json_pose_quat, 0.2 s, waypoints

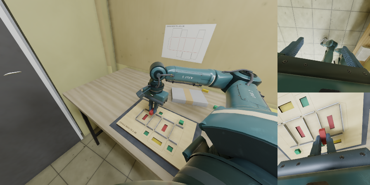R 346 -305 78, 0 0 -100, 97 25 0, 15. L 360 369 127, 0 0 -100, 30 -95 0, 110. Base. Head -34 35. Camera 103 -50 424, 68 -46 -57, -56 -83 0
{"right": {"position": [0.346, -0.305, 0.078], "rotation": [0.001, -0.612, -0.791, 0.001], "gripper": 0.015}, "left": {"position": [0.360, 0.369, 0.127], "rotation": [0.000, -0.989, -0.150, -0.002], "gripper": 0.110}, "base": [0.000, 0.000, 0.000], "head": [-0.598, 0.603]}

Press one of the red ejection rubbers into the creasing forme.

{"right": {"position": [0.346, -0.306, 0.078], "rotation": [0.000, -0.612, -0.791, 0.000], "gripper": 0.000}, "left": {"rotation": [0.001, -0.989, -0.150, -0.002]}, "base": [0.002, -0.005, 0.057]}
